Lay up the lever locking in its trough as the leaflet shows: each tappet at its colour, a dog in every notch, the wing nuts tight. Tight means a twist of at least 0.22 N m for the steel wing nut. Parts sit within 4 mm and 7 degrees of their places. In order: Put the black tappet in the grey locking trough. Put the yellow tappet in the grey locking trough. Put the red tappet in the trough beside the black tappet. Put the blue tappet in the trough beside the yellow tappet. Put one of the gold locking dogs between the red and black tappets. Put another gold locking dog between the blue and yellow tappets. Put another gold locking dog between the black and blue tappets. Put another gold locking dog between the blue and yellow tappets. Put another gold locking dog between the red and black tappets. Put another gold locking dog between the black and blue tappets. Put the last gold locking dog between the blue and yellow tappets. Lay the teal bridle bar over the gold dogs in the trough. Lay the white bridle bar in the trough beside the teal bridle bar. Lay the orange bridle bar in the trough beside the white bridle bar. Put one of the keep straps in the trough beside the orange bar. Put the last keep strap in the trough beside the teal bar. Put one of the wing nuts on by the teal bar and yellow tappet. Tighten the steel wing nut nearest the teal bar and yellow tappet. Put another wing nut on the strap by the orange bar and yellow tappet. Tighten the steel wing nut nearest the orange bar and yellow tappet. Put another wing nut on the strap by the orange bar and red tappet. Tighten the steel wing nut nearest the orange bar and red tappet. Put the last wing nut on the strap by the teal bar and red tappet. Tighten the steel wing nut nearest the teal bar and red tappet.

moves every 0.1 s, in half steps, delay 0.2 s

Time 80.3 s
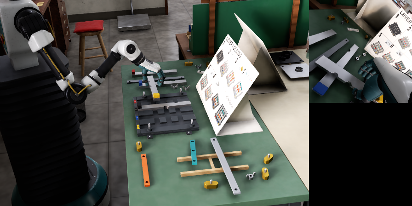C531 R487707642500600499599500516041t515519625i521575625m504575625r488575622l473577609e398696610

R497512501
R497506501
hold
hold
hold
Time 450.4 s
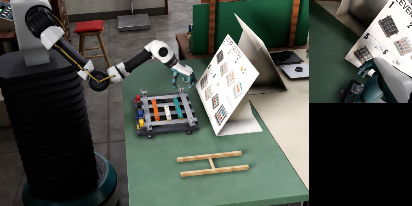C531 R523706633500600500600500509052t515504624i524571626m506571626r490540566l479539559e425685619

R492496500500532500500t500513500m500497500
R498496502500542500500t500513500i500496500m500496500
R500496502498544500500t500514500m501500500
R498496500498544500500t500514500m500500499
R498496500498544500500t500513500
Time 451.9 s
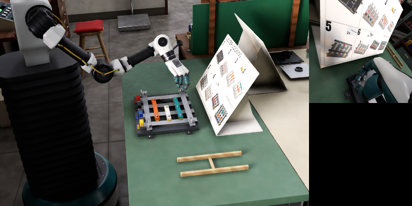C531 R521706631500600501567500426011t512532623i522550622m507564626r490540561l479540555e428682637

R496496499500520500500t507510497i500501500m498488495l500501498
R494496499500518500500t507507499i500503501m498489496
R494496499500518500500t505509498i501507501m498492496r499501498l500501499
R498496502500500500500t505508499m499492497l500501499
Rr500501499
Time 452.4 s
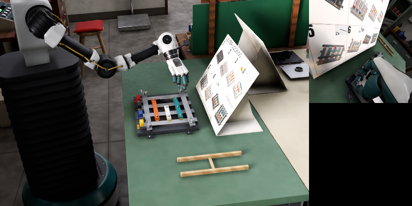C531 R521705631501600501547500412012t511530623i522550622m507564626r490541558l479540552e432678640

Rr500502499
R496496499500500500500t505508498i500496500m498488496
Ri499494500
Rt505509498
R494498501500508502500
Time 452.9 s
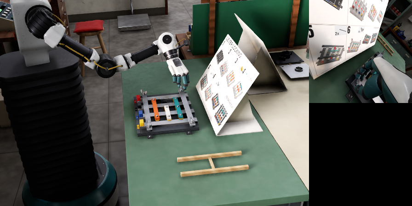C531 R521705631501600501548500412014t511530624i523555623m508564627r490543556l478541551e432678640

R492498500500518502500t505508498m499490496
R490498500500524502500t505506499i501506501m499494497
R490498498500524502500t505504499i501509501m499495497r500500501
R490500498500518502500t506503500r500499502l501499502
Rt506504500i500504501r500499503
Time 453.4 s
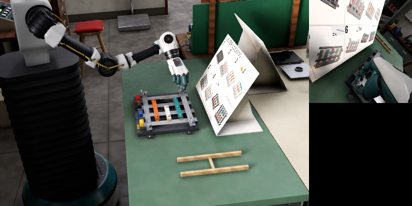C531 R522705631501600500541500409013t509530623i522550623m508564627r490543556l478542551e433676641

Rt507509499i500499500m498491497
Rt507516496i499494498m497487495r500500501
Rt508518495i499493498m497486495r500500499l500501499
R492498498500494502500t507516495i499496498m498487495
R492498498500468502500t507506498i501506501m498494497r500499501l500500501
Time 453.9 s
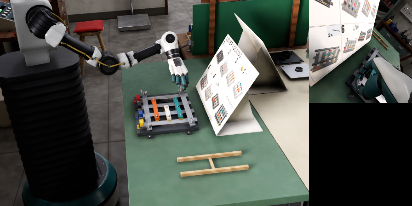C531 R522705631501600500535500406015t509530624i523556624m508565627r490542559l479540553e434675642

R492498498500444502500t506493501i501518503m499505499r500498504
R492494500500432500500t505484502i501523503m499512499r500498507l500499504
R494486501500436500500t503483501i501518501m499513499l500499503
R497476504500450500500t501489501m499509500r500500504
R500464492500468500500t500496500m499503500l500500502
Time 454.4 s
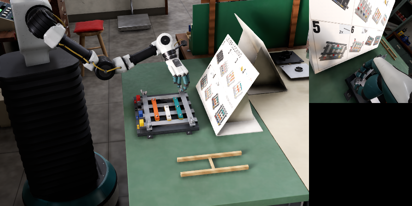C531 R521705631500600500561500421026t514527624i523567625m507569626r490540562l478541554e429681638

R504454460i500501500l500500502
R508446422m500499500r500500501
R511438394500504498500
R512434382l501500501
R510432380500506500500
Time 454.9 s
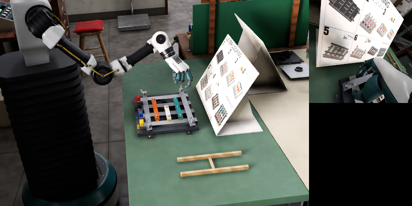C531 R521698624500600500579500438046t515516624i524577625m506578625r490540566l478540558e429682628

R510438390
R507448416500504500500l500499501
R503464444
R499480473
R498490489
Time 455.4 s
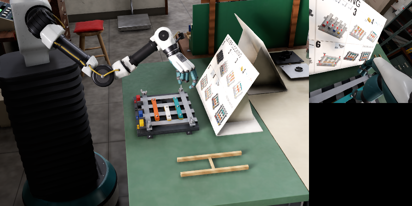C531 R525684597500600501577501436046t515516624i524577625m506577625r490540566l479540559e435674608

hold
R498496500
hold
hold
hold
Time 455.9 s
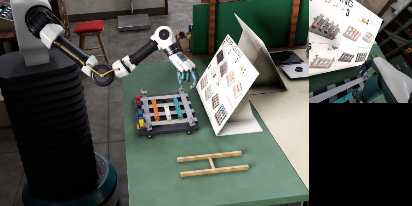C531 R525682594500600501576501435046t515516624i524577625m506577625r490540566l479539560e436672605

hold
hold
hold
hold
hold
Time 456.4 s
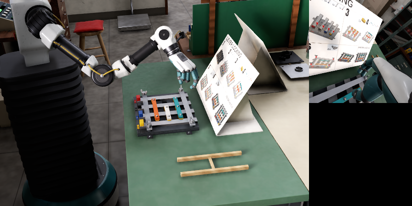C531 R525682593500600500576500435046t515516624i524577625m506577625r490540566l479539560e436672605

done
